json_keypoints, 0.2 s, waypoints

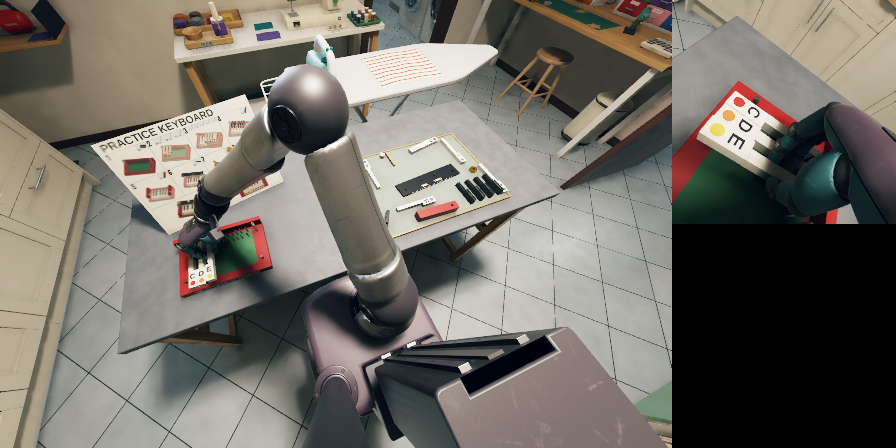R 376 394 52, -8 3 -100, -3 100 3, 10, tips 15 33 124, 24 58 126, 6 58 125, -10 42 59, -21 41 53. Base. Head -20 60. Camera 4 132 666, 47 -18 -87, -35 -94 0
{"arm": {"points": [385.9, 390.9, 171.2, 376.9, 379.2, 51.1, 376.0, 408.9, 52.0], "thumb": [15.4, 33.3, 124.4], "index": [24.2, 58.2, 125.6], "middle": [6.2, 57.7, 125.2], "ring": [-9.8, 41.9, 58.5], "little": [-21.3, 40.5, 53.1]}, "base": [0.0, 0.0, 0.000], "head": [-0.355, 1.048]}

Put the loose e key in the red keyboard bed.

{"arm": {"points": [386.1, 389.8, 171.3, 376.7, 379.4, 51.3, 376.5, 406.8, 52.1], "thumb": [15.4, 33.3, 125.4], "index": [24.2, 57.2, 125.6], "middle": [6.2, 56.7, 125.2], "ring": [-9.8, 41.9, 58.4], "little": [-21.0, 40.6, 53.2]}, "base": [0.0, -0.1, 0.000]}
